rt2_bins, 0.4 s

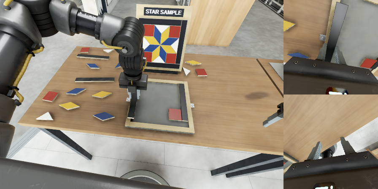R 379 -451 86, 0 1 -100, -39 -92 0, 62. L 476 93 54, 0 1 -100, 2 -100 -1, 26. Base. Head 8 52. Camera 124 9 523, 61 9 -79, 14 -99 0

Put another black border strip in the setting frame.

0 128 128 128 128 128 128 111 126 121 119 128 128 128 203 128 128 128 128 128
